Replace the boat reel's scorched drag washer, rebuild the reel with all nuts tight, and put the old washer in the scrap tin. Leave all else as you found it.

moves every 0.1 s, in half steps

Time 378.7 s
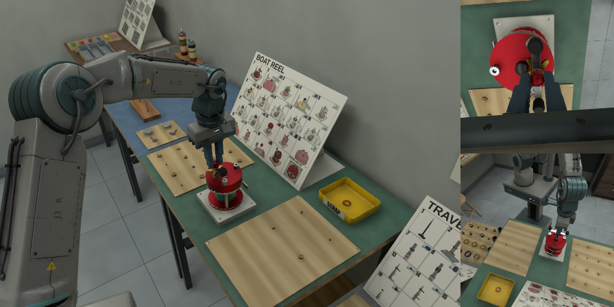C537 R482645430500600500411500454017e435557361

R500502500499604498500e470516516
R500500500499568498500
hold
R500500500500504500500
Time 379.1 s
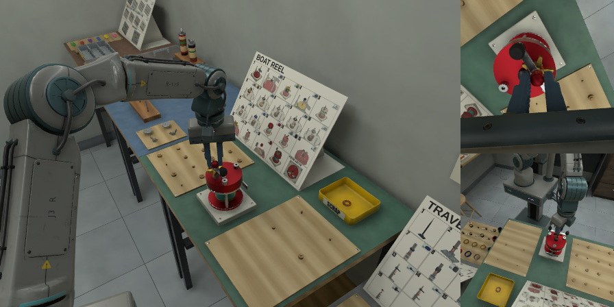C537 R482645430500600500400500493017e431559363

hold
R500500500500492500515
R500500500500456500512
R502500499500416500500
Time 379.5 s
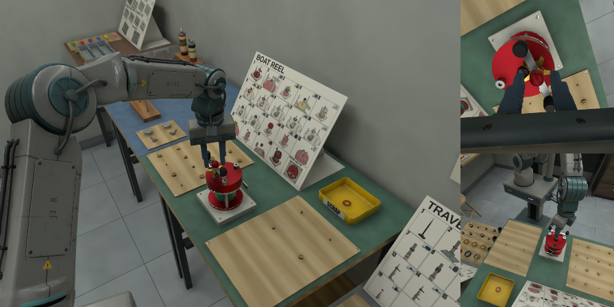C537 R482645430500600500404500473029e432559362

R501500497500394500500
R501500497501390502500
R500498500501390502500
R502498499501390502500
